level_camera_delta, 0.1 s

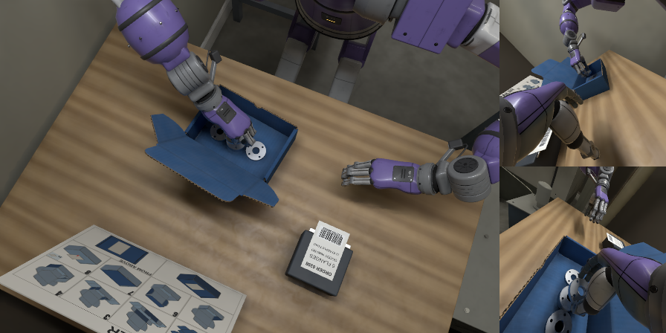R -39 914 369, 1 100 1, 80 0 -61, 47, tips 15 12 124, 23 73 125, 6 75 125, -10 42 59. L 266 890 242, -26 97 5, 95 26 -19, 89, tips 15 5 124, 21 -99 125, 4 -99 125, -13 -99 122. Base. Camera 1792, -1 96 29, 100 1 0

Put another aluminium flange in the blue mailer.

R500526499499500500485t500507500i500497500m500496499r500500500 L500500500500500500499t500500500i500501500m500500500r500500500 B500500500
